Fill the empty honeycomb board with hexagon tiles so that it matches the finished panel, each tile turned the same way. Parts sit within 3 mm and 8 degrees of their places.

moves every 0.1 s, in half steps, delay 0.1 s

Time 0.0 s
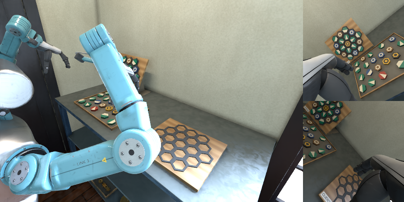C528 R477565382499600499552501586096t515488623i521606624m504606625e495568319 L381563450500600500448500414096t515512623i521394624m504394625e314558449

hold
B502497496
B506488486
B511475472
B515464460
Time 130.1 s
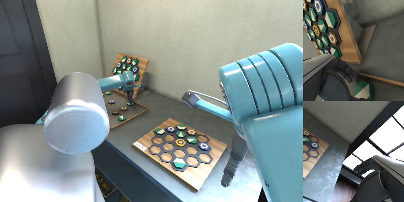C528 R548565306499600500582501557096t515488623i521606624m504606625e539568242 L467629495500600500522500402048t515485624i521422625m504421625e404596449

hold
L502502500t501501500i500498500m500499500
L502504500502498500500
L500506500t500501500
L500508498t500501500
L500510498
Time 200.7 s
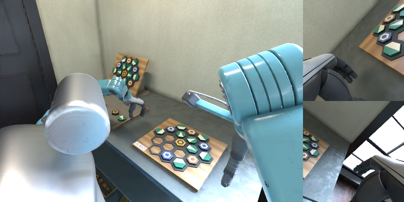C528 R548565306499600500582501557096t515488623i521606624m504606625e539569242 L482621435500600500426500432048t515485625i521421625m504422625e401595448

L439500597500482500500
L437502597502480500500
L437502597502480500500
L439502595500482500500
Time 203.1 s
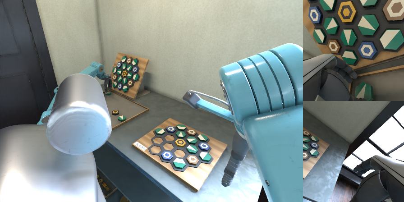C528 R548565306499600500582501557096t515488623i521606624m504606625e538568242 L419627534500600500484500401048t515485625i521421625m504422625e387595446

L504514500
hold
hold
hold
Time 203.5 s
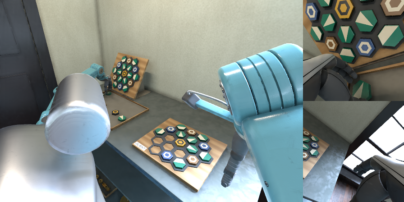C528 R548565306499600500582501557096t515488623i521606624m504606625e538568242 L419629534500600500484500401048t515485625i521421625m504422625e387596446

Lt500501500i500499500m500498500
L500502500
L498504502500498500500
L498508502
L500510500
L500510498
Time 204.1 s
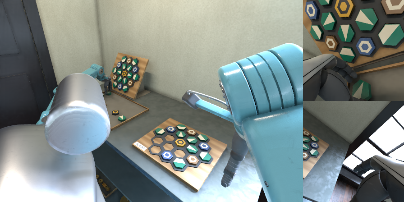C528 R548565306499600500582501557096t515488623i521606624m504606625e538568242 L419630534500600500485500401050t515486625i521421625m504420625e387596446

L500510498
L500510500
L500508500
L500506500
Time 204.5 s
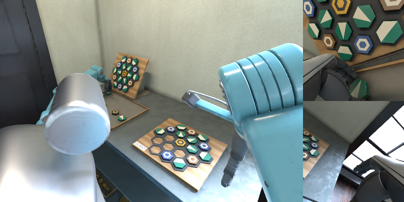C528 R548565306499600500582501557096t515488623i521606624m504606625e538568242 L419632534500600500485500401050t515486625i521421625m504420625e386597445

L500504500
hold
hold
hold
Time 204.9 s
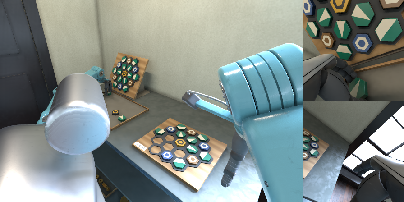C528 R548565306499600500582501557096t515488623i521606624m504606625e538568242 L419633534500600500485500401050t515486625i521421625m504420625e386597445

Lt500494500i500505500m501505500
hold
Li500505500m500505500
Lt500499500i500505500m500505500
Li500501500m500501500
Lt501493499i500503499m500501499
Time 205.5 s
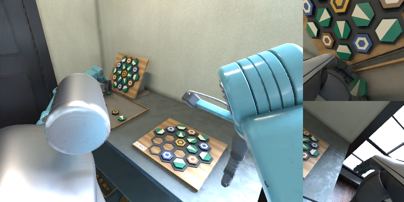C528 R548565306499600500582501557096t515488623i521606624m504606625e538568242 L419633534500600500485500401041t515482625i521426626m504425626e386597445

Lt501487498i500505499m500502499
Lt501485497i500508499m500503499
Lm500504499
Li499510498m500506499
hold
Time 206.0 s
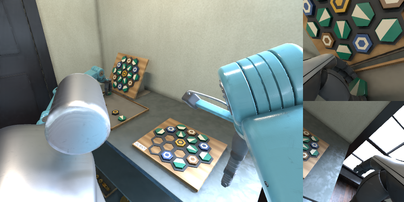C528 R548565306499600500582501557096t515488623i521606624m504606625e538568242 L419633534500600500485500401039t515480624i522426626m504425625e386597445

hold
L500494500
L500488500
L500476500
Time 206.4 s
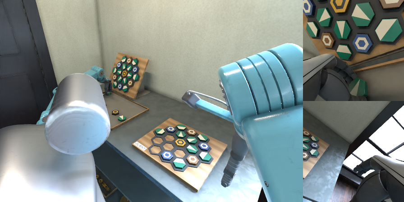C528 R548565306499600500582501557096t515488623i521606624m504606625e538568242 L419633534500600500485500401039t515480624i521426625m504426625e386597445

L500470500
L504472494500504500500
L512478486500506500500
L520482472500510500500
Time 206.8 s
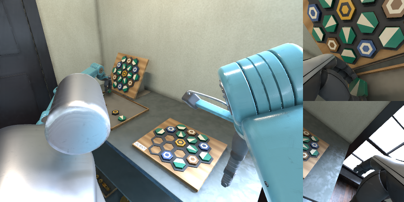C528 R548565306499600500582501557096t515488623i521606624m504606625e538568242 L419628534500600500485500401039t515480624i521426625m504426625e387596445

L528484458500516500500
L540488444500522500500
L551490432500526500500
L557494418498530500500
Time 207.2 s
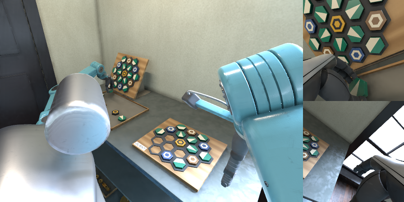C528 R548565306499600500582501557096t515488623i521606624m504606625e538568242 L426624525500600501473501404039t515480624i521426625m504426625e381596444

L561496411498534500500
L565494411498536500500
L567492413498536500500
L567494415498534500500
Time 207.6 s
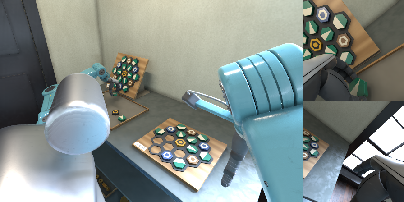C528 R548565306499600500582501557096t515488623i521606624m504606625e538568242 L439623507500600501451501413039t515480624i521427625m504426625e375597441

L565494417498534500500
L567494415498536498500
L569496415498536498500
L569496417498536500500
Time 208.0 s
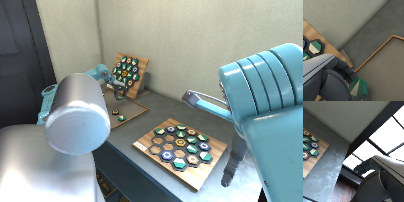C528 R548565306499600499582501557096t515488623i521606624m504606625e538568242 L453621489500600501430500429039t515480624i521427625m504426625e375597441

L567496417498536500500
L565498415498534500500
L565498413500534500500e532494512
L565498411500534500500
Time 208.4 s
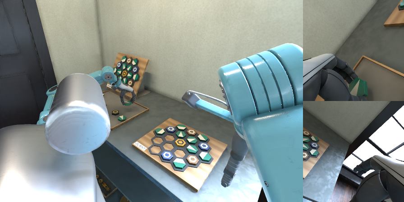C528 R548565306499600499582501557096t515488623i521606624m504606625e538568242 L467621471500600500414500449039t515480624i521427625m504426625e380597443

L563496411500536498500t500486498
L563500413498536500500
L565498413498534500500
L565498409498534500500e564494513
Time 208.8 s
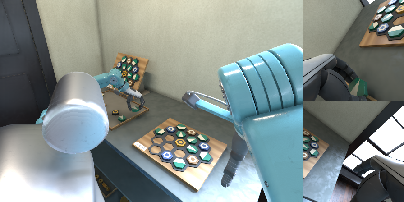C528 R548565306499600499582501557096t515488623i521606624m504606625e538568241 L481621452500600501404500473039t514480624i521427625m504426625e390596446

L565498409500534500500
L565496411500534498500
L565498413498534498500
L565500415498536500500e582496499
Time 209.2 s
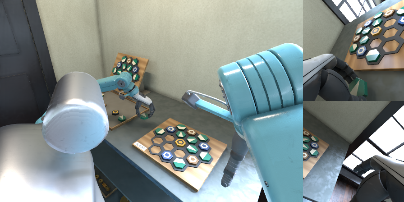C528 R548565306499600500582501557096t515488623i521606624m504606625e538568241 L495620432500600501400500499039t514480625i521427625m504426625e405596449

L565500415500536500500
L565500415500534500500
L565502413500534498500
L565506413500534498500
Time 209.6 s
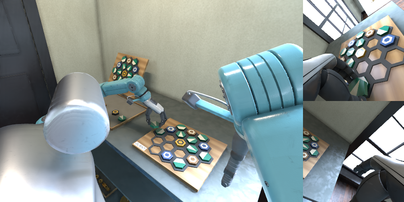C528 R548565306499600499582501557096t515488623i521606624m504606625e538568241 L509620414499600500403499525039t514480625i521427625m504426625e424595447

L565506415500534498500e588498469
L563506421500532500500
L557504428500530500500
L547506436498526498500
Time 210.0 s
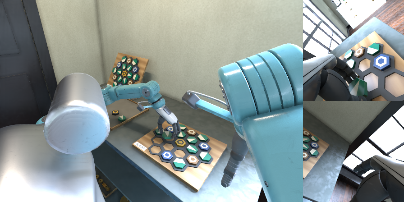C528 R548565306499600499582501557096t515488623i521606624m504606625e538568241 L523621395500600501412499548039t514480625i521427625m504426625e444595441

L538508444498522498500
L530510456500516498500
L522510468500512500500
L514512478500508500500e516500486
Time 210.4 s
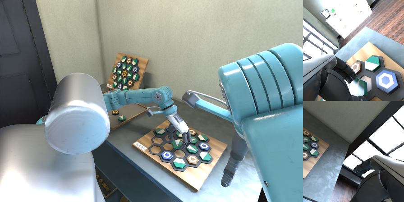C528 R548565306499600500582501557096t515488623i521606624m504606625e538568241 L532623383500600500422500562039t514480625i521427625m504426625e455597433

L508516486
L504518494500502498500
L500520498
L500514500
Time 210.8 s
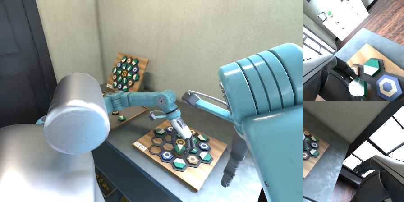C528 R548565306499600500582501557096t515488623i521606624m504606625e538568241 L534626380500600500424500565039t514480625i521427625m504426625e458598431

L500510500
hold
L500502502
hold
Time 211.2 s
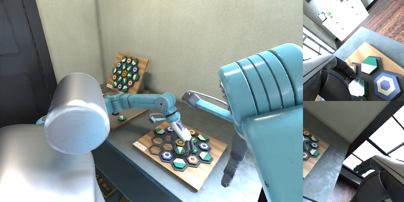C528 R548565306499600500582501557096t515488623i521606624m504606625e538568241 L534629380501600500424500565039t514480625i521427625m504426625e458599431

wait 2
L500500498
hold
L502502498
L502504500
L500504500
